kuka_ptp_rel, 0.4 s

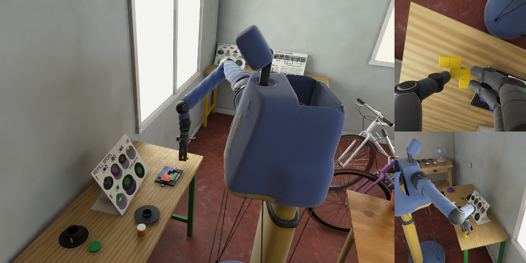R joints 66 84 -101 127 -61 -23 35, 417 -504 72, 2 0 -100, -4 100 0, 35, tips 0 -30 176, 15 28 178, -15 27 178. Torso joints 887. Base. Camera 271 1143 1230, 3 -86 -50, -100 -6 5

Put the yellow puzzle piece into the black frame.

PTP_REL {A1 -1.77, A2 0.75, A3 0.91, A4 2.14, A5 4.90, A6 -2.15, A7 -30.73}
GRIP(20.9)
